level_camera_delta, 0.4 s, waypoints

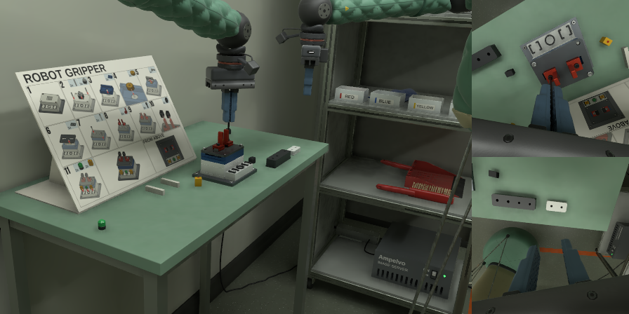R 205 233 1306, 0 100 0, 17 0 99, 30. L -6 282 1157, 0 100 0, -93 0 -37, 3. Base. Camera 1224, 1 32 95, 100 -4 0

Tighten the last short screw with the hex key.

R500500500 L501501500500557500497 B500500500
